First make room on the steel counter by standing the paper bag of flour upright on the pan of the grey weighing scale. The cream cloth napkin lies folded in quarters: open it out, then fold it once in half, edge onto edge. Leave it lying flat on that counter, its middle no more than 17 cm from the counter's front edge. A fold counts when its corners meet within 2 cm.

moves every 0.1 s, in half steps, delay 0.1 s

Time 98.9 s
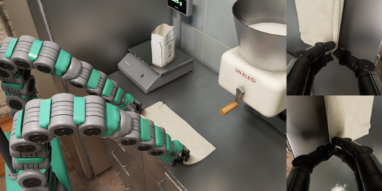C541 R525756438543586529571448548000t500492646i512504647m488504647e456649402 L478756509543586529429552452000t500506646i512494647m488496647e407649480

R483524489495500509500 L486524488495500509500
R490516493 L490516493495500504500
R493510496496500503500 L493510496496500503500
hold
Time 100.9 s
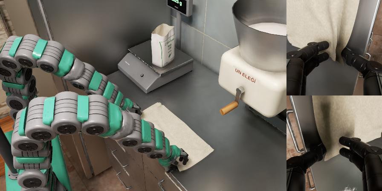C541 R522760436539588526573453550018t500482646i512517646m488517646e457650404 L475760507539588526427547450018t500519645i512483647m488483646e408649481

R481498488498500504500 L481498488498500504500
R475496483498500504500t500498499i500503500m500503500 L474496484498500504500t500502500i500498500m500497500
R472488481498500504500 L470488480498500504500
R473476482t500498500 L470478480498500504500t500503500i500497500
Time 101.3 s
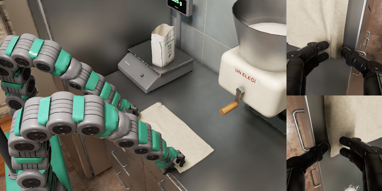C541 R517759433537589525574455550021t500480645i512518646m488519646e453648402 L470759504538589525426545450021t500520645i512482647m488481646e404648480

R477458484499500502500t500496500i500504500m500504500 L473460483t500504500i500496500m500496500
R479440484 L478444486t500503500i500497500m500497500
R483424489t500493500i500507500m500507500 L484426487t500506500i500494500m500494500
R489416492t500497500i500503500m500503500e448454509 L489416492t500502500i500497500m500497500e453452525
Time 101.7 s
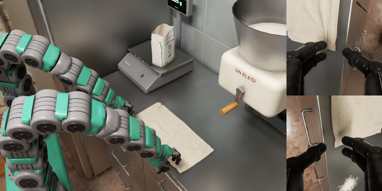C541 R513748430537590525574456550030t500476645i512523647m488523646e443641400 L465748501537590525426544450029t500524645i512478647m488477646e394641482

R494412495t500495500i500505500m500505500e452454511 L494412495t500505500i500494500m500495500
R495416497e458460507 L497414496i500496500
R496436498e471472503 L499432497
R500456500e483482502 L501456498
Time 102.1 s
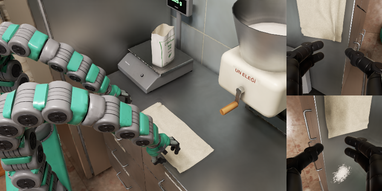C541 R511731429537590525574456550039t500471645i512527647m488527646e434633402 L464731500537590524426544450039t500529645i512472647m488473646e386632487

R500478500 L500478500
hold
hold
hold
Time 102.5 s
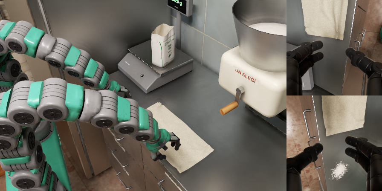C541 R511728429536590525574456550039t500471645i512528647m488528646e433632402 L464728500536590525426544450040t500529645i512472647m488472646e385631487

hold
hold
hold
hold
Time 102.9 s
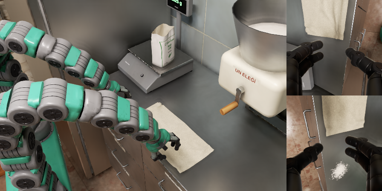C541 R511728429536590525574456550039t500471645i512528647m488528646e433632402 L464728500536590525426544450040t500529645i512472647m488472646e385631487

hold
hold
hold
hold
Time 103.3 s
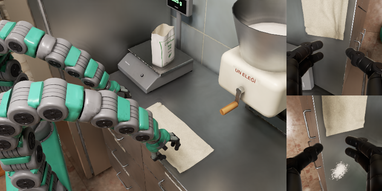C541 R511728429536590525574456550039t500471645i512528647m488528646e433632402 L464728500537590525426544450040t500529645i512472647m488472646e385631487

hold
hold
hold
hold
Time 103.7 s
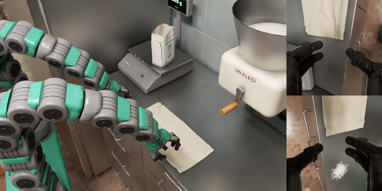C541 R511728429536590525574456550039t500471645i512528647m488528646e433632402 L464728500537590525426544450040t500529645i512472647m488472646e385631487

done
